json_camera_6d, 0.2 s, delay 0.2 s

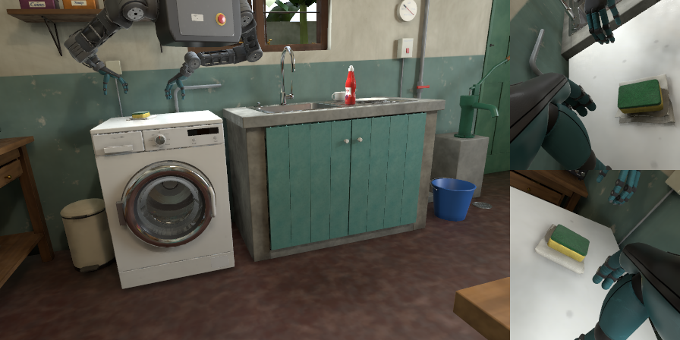R -440 -402 1725, -1 95 30, -97 -9 24, 76, tips 15 1 124, 21 92 126, 4 92 125, -12 93 122. L -770 -431 1716, 5 96 28, -91 16 -39, 88, tips 15 5 124, 21 -98 125, 4 -99 125, -13 -99 122. Base. Camera 1023, -5 -96 -28
{"right": {"position": [-0.440, -0.402, 1.725], "rotation": [-0.256, 0.285, -0.924, -0.967, -0.089, 0.240], "gripper": 0.076, "thumb": [0.015, 0.001, 0.124], "index": [0.021, 0.092, 0.126], "middle": [0.004, 0.092, 0.125], "ring": [-0.012, 0.093, 0.122]}, "left": {"position": [-0.770, -0.431, 1.716], "rotation": [0.421, 0.229, -0.878, -0.906, 0.163, -0.392], "gripper": 0.088, "thumb": [0.015, 0.005, 0.124], "index": [0.021, -0.098, 0.125], "middle": [0.004, -0.099, 0.125], "ring": [-0.013, -0.099, 0.122]}, "base": [0.000, 0.000, 0.000]}

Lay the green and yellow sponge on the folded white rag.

{"done": true}
